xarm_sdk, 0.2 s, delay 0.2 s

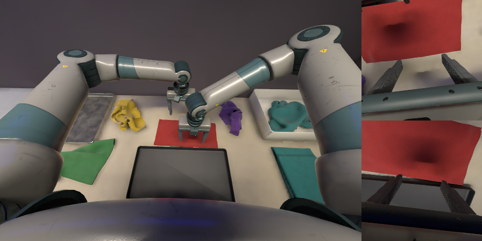R 424 -47 78, 0 -1 -100, -4 -100 1, 100. L 575 14 99, -1 1 -100, 4 100 1, 103. Base. Camera 129 2 676, 56 2 -83, 3 -100 0
right.set_servo_cartesian([424.4, -47.2, 78.1, 179.6, 0.2, -2.4])
right.set_gripper_position(666)
left.set_servo_cartesian([574.7, 14.4, 99.2, 179.6, -0.5, 177.5])
left.set_gripper_position(681)
base.move(0.0, 0.0, 0.0)

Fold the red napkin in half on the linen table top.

right.set_servo_cartesian([422.6, -15.8, 45.5, 180.1, -0.1, -2.5])
left.set_servo_cartesian([567.2, -22.9, 63.9, 180.1, 0.0, 177.4])
left.set_gripper_position(661)
base.move(-0.2, 0.0, 0.0)
